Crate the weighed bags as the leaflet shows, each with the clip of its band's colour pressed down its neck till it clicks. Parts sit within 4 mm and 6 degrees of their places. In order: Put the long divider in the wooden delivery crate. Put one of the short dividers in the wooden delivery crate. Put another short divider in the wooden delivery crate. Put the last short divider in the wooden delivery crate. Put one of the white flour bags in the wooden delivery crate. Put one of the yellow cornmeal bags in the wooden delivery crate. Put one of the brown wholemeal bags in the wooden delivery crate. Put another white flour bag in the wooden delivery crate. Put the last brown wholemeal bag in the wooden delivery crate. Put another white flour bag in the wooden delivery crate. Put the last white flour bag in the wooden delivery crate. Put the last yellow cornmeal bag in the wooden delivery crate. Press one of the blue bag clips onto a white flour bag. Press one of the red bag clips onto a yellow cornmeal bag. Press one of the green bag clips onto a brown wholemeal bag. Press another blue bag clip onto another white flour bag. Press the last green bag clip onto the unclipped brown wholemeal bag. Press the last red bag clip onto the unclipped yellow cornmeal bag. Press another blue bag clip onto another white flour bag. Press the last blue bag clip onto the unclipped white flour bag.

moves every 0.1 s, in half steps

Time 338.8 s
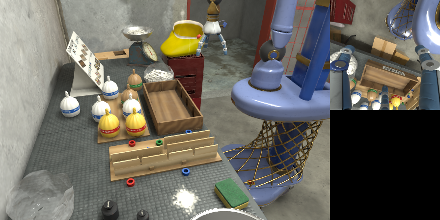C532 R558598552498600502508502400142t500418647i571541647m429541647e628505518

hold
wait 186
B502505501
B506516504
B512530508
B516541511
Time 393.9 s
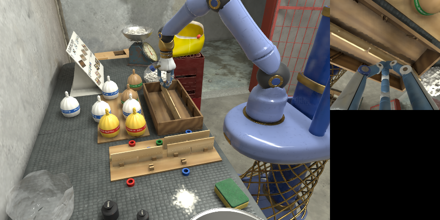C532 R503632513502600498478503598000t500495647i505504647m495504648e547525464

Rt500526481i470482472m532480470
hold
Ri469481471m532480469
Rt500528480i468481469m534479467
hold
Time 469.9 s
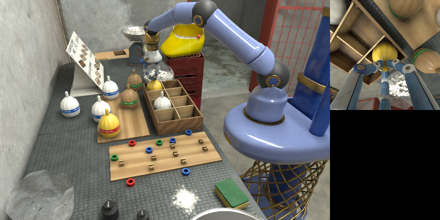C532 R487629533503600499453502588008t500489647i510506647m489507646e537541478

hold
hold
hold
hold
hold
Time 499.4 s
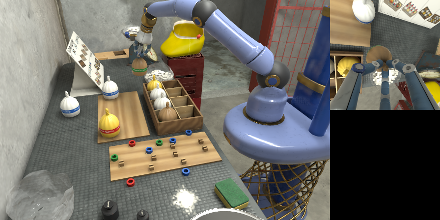C532 R468605554470593521518484597009t500487646i510506646m490507647e539539479

R593454461495500494500
R598466462496500493500
R600482463496500493500
R601494462494500492500
R597512463494500492500
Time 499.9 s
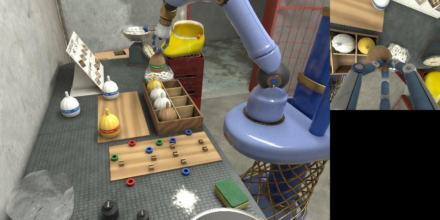C532 R493598543474595518517486598009t500487646i510505646m490507647e555521468

R591530465495500491500
R568546472
R544556481496500495500
R522554492
R508540501
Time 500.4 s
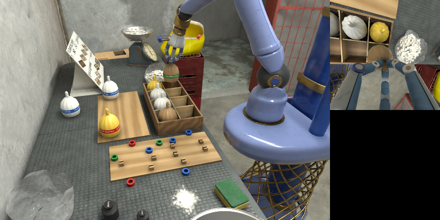C532 R509609537478596515516488598009t500487646i510505646m490506647e562516465

R501520502
R502506499
hold
hold
hold
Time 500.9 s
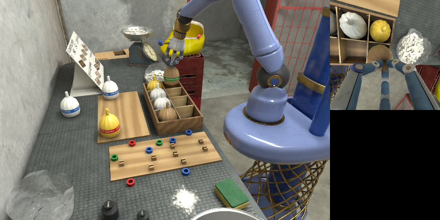C532 R509612537478596515516489598009t500487646i510505646m490506647e561517466

R500498500
hold
hold
hold
R501506502
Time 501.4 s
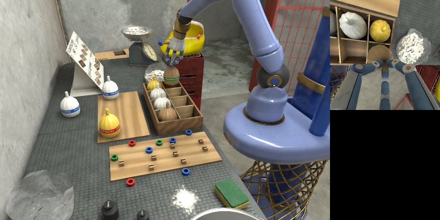C532 R509612537478596515516489598009t500487646i510505646m490506647e561517466

R500514503
R500524503
R501534502t500511495i490491493m511491493
R501544502
R500546500
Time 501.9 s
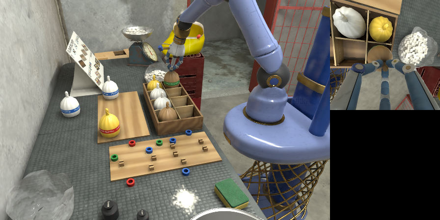C532 R509620538478596515516489598009t500486647i510504646m490506646e558519468

R502544499
R502534499
R500524497
R502518499
R500510500
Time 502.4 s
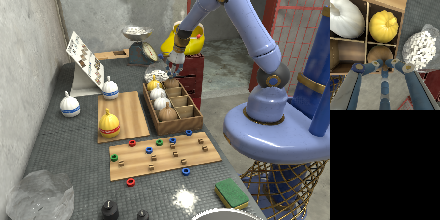C532 R509629538478596515516489598009t500486647i510504646m490506646e555522471

R500504500
hold
hold
R499502498
hold
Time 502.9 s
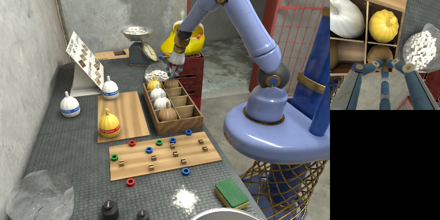C532 R509630538478596515516488598009t500486647i510504646m490506646e555522471

hold
hold
hold
Ri489493494m510492494
hold
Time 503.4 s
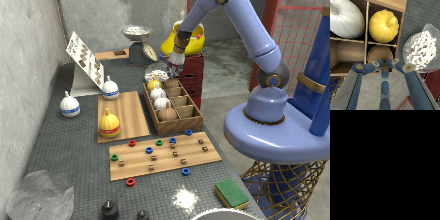C532 R509630538478596515516488598009t500486647i510505646m490506646e555522471

hold
R500504500t500510495i491493494m509493495
Rt500504498i496497498m504497498
Rt500499500i501500500m499500500
Rt500498500i501500500m499500500
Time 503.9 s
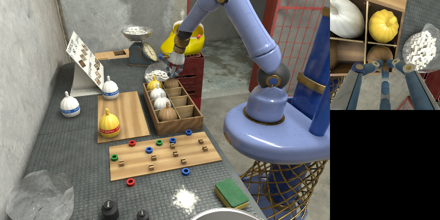C532 R509630538478596515516488598010t500486646i511506647m489507647e555522472

Rt500498500i501500500m498500500
Rt500497500i501500499m497500500
Rt500495500i504502499m494502500
Rt500490500i510506499m488505500
Rt500489500i512508500m484507500
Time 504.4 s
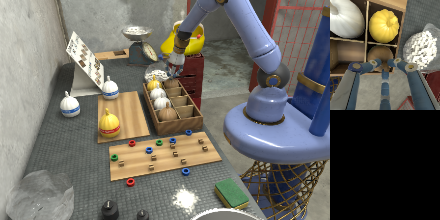C532 R509630538478596515516489598021t500480646i516508646m485509646e555522472

Rm489506500
Ri505503500m495503500
Ri501501500m500500501
hold
R500498500
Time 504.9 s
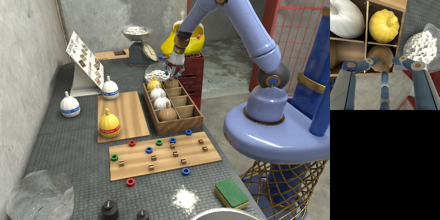C532 R509630538478596515516489598041t500472647i524514646m475514647e555522472

Rm501500500
R502494499
R502490499
R503476497
R500460497
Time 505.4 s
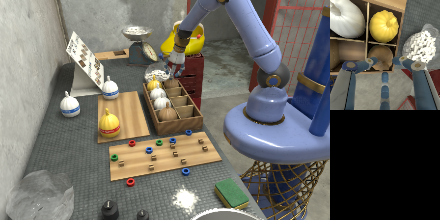C532 R509628538478596515516489598040t500472647i524514646m476514647e556521470

R489452493501498502500
R473452486502496506500
R447458477502494512500
R425462469503492516500
R411470463504488517500
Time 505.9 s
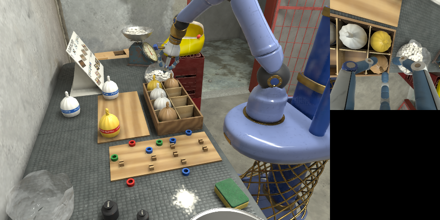C532 R499616533470594516513488598040t500472647i524514646m476514647e559518466

R406476459505488519500
R401484458507488520500
R396488457508488522500
R394494458508488522500
R394498461507488523500
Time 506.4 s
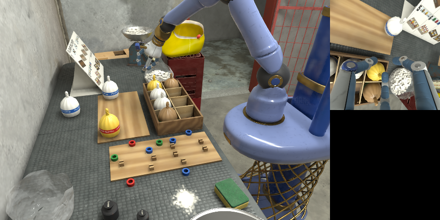C532 R472612522453586517505483598040t500472647i524514646m476514647e555520464

R397504461508488522500
R397504459509488524500
R397504456509488524500
R401504458509488524500
R404504458511490522500
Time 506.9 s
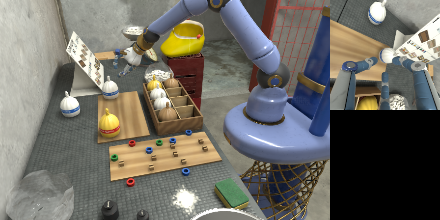C532 R444613511436575517498476597040t500472647i524514646m476514647e547526466

R403506456511490522500
R399510454511490522500
R397514459511490522500
R397518459511492522500
R400520459511492522500
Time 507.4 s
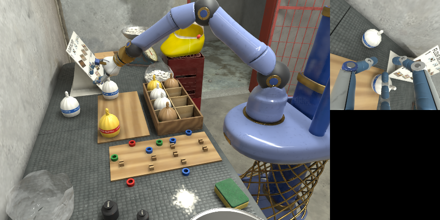C532 R417616500422560518495466594040t500472647i524514646m476514647e536539471

R403528456511492522500
R408534460511494522500
R426542468510494518500
R449546480507496512500
R465538496504498507500
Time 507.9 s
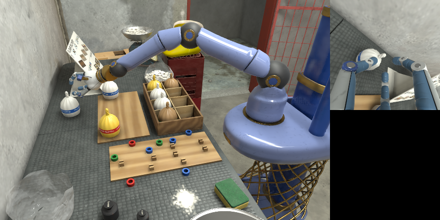C532 R396625491413546518496458590040t500472647i524514646m476514647e525561475

R469526503
R479514502
R490504501
hold
hold
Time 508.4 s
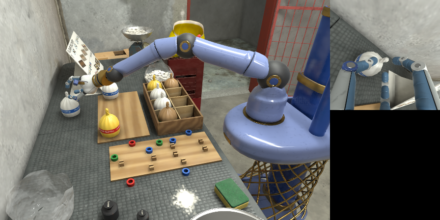C532 R392629491412545518496457590040t500472647i524514646m476514647e522568473

hold
hold
hold
hold
hold
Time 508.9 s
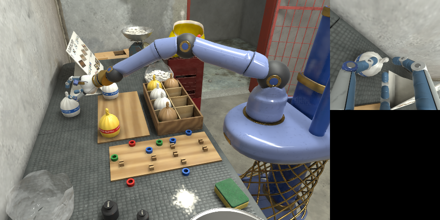C532 R392629491412545518496457590040t500472647i524514646m476514647e522568473

hold
R484512509
R469524519
R465524524501502502500
R468510509
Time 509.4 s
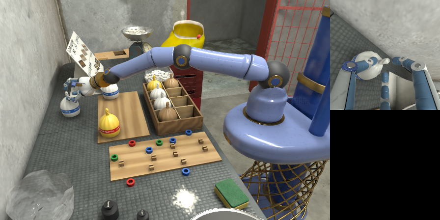C532 R387633495412545518497457590040t500472646i524514646m476514647e518580466

R478502487501498502500
R488500479
hold
hold
Rm500498499
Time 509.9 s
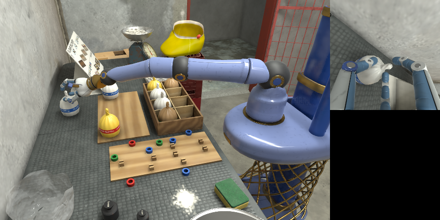C532 R384633493412544517496457590040t500472646i524514646m476515647e516588462

Rt500503500m498500499
Rt500509502m506495500
Rt500509501m505496501
Rt500510500
Rt500508499
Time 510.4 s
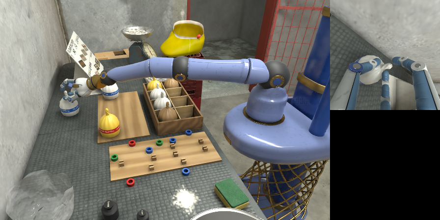C532 R384633493412544518496456590031t500481648i524514646m480513647e516588462

Rt500505499
Rm501498500
hold
hold
hold
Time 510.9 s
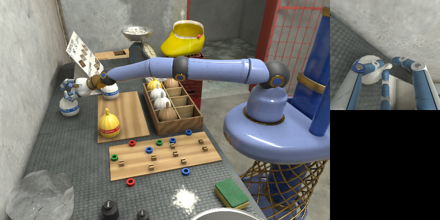C532 R384633493412544518496456590027t500486647i524514646m481512648e516588463

hold
hold
Rt500492500i495497501m500498499
Rt500486500i500500501m494501498
Rt500487500i501500500m492502498
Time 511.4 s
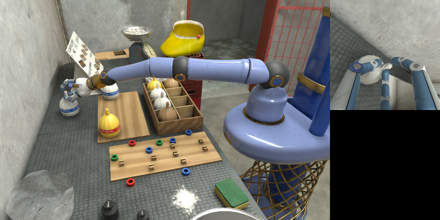C532 R384633493412544518496456590029t500480647i522513647m481512647e516588462

R500498500m492502499
R504494502m493502500
R508490504
R518482503m500500501
R527478498499500498500m502499501
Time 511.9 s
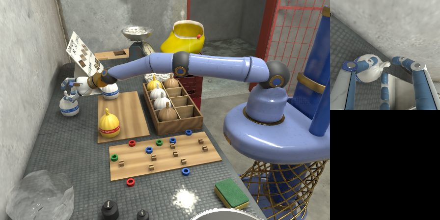C532 R386631494412544518497456590042t500472647i524514646m473515646e517581464

R533472490m503499501e527420561
R532476486e531440565
R531486487
R526500491
R506510498
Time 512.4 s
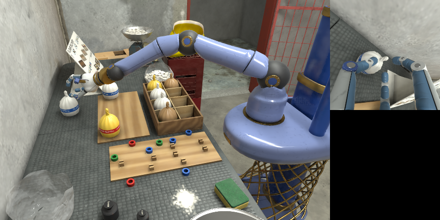C532 R393627491412544518496457590040t500472647i524514646m475514647e524567478

R487514503
R486512502
R494504502
hold
hold
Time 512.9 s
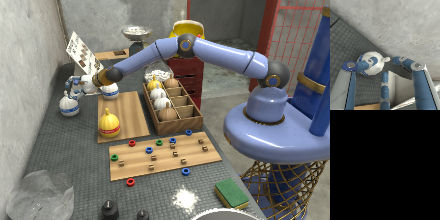C532 R391629491412545517496457590040t500472647i524514646m475514647e522570476

hold
hold
hold
hold
hold
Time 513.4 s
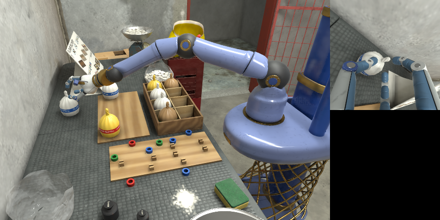C532 R391629491412545517496457590040t500472647i524514646m475514647e522570476

hold
R498504501501500504500
R497504505503500510500
R495504507503500513500
R495500507502500512500
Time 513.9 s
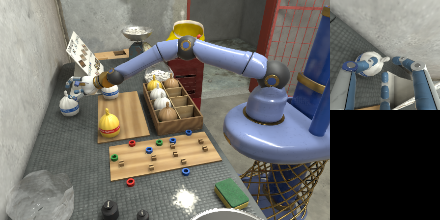C532 R391629492410540518499455589040t500472647i524514646m475514647e523574481

R497500503501500507500
R498500501
hold
hold
hold
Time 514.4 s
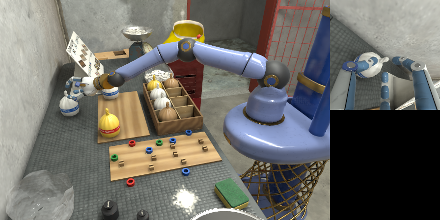C532 R390629493409537519500455589040t500472647i524514646m475514647e524576483

hold
hold
hold
hold
hold
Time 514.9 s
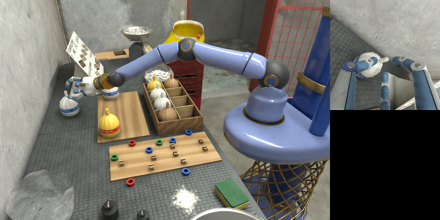C532 R390629493409537519500455589040t500472647i524514646m475514647e524576483

R480508507
R463524515
R469544526499504496500
R477520517500504497500e474558425
R476486487501498504500
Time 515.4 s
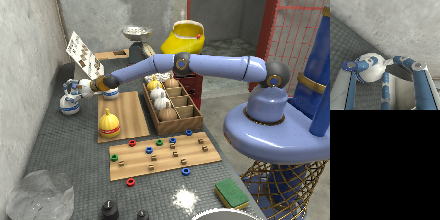C532 R385634497410538520501456590042t500472646i526515647m476516647e518588471

R481482477
R495490494501500502500m500498499
hold
hold
R500500500500500500500
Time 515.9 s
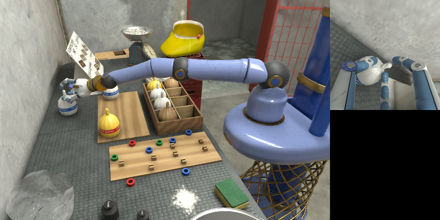C532 R382632494409536518500455589040t500472647i525514646m476513646e517590467

Rm500501500
hold
Rt500509501m506497501
hold
Rt500510500m507496500
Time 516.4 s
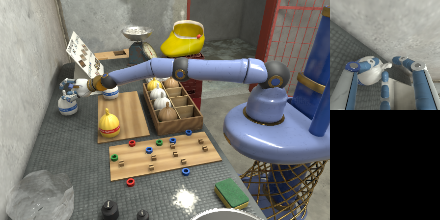C532 R382632494409536518500455589034t500478647i525514646m479512647e517590467

Rt500508499m508495499
Rm509495498
Rm509495498
Rm509494497
Rm509494496
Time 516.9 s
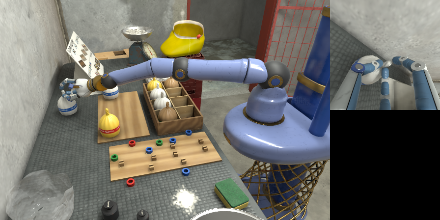C532 R382632494409536518500455589020t500486646i525514646m490506645e517590467

Rm510494495
Rm510494495
Rm509495495
Rm504498498
Rm500500501
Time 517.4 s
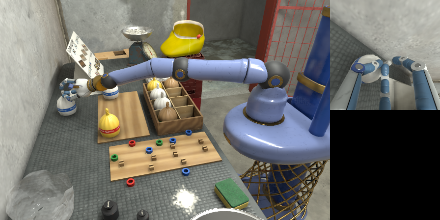C532 R382632494409536518500455589014t500486647i525514646m502499639e517590467

Rm498501502
Rm497501501
Rt500493500i494497500m480511506
Rt500487500i499499500m476514506
Rt500487500i500501500m478513505
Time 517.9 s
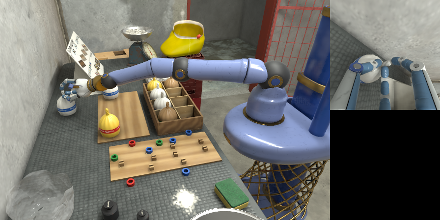C532 R382632494409536518500455589023t500480647i522512647m488507645e517590467

R501500502
R504500502e503488516
R507500502e507482530
R511492501500500500500e510472543
R519478495e515452552
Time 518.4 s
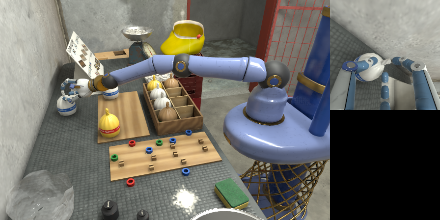C532 R383632495409537519500455589040t500472647i524514647m476514647e519587473

R526470491e525440555
R532472489
R533486490
R533500493
R523510496
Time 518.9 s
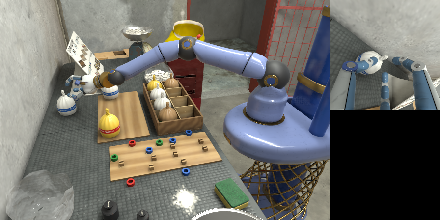C532 R391627492409536519500455589040t500472647i524514647m476514647e525574485

R500514500
R484512503
hold
R496500501
hold
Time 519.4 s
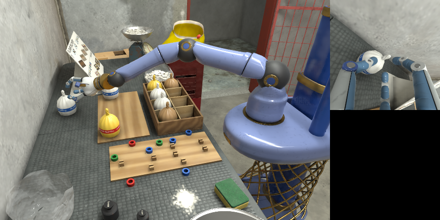C532 R390629493409536519500455589040t500472647i524514647m476514647e524576484

hold
hold
hold
hold
hold
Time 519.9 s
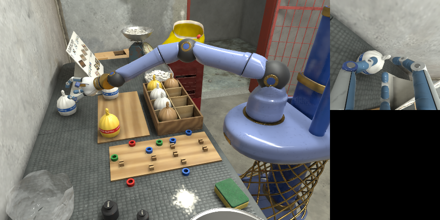C532 R390630493409537519500455589040t500472647i524514647m476514647e524577484

hold
hold
hold
hold
hold
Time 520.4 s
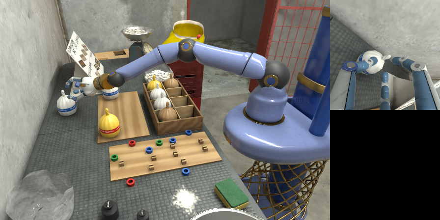C532 R390630493409537519500455589040t500472647i524514647m476514647e524577484

hold
hold
hold
hold
hold
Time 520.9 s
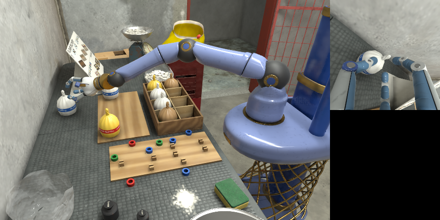C532 R390630493409537519500455589040t500472647i524514647m476514647e524577484

hold
hold
hold
hold
hold
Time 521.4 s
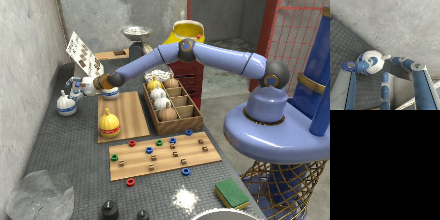C532 R390630493409537519500455589040t500472647i524514647m476514647e524577484

hold
hold
hold
hold
hold
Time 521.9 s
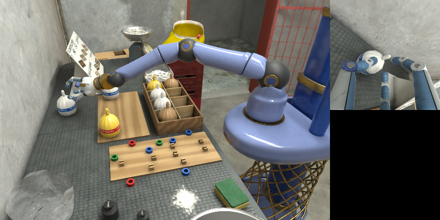C532 R390630493409537519500455589040t500472647i524514647m476514647e524577484

hold
hold
hold
hold
hold
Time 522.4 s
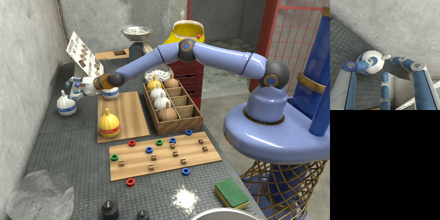C532 R390630493409537519500455589040t500472647i524514647m476514647e524577484

hold
hold
hold
hold
hold
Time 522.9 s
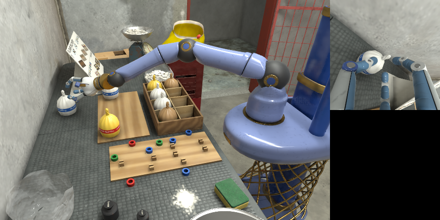C532 R390630493409537519500455589040t500472647i524514647m476514647e524577484

hold
hold
hold
hold
hold
